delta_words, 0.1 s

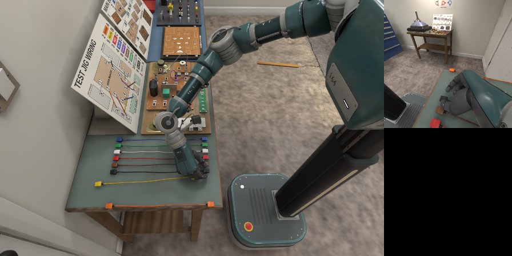R 55 747 338, 59 81 2, 3 1 -100, 12, tips 15 28 124, 15 65 125, 6 44 74, -10 40 66, -22 39 59. Base. Camera 1550, 1 82 57, 100 -1 0

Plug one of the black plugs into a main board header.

R down 4 near 1 open 1t500500500i500500500m500500500r500500500l500500499 B500500500
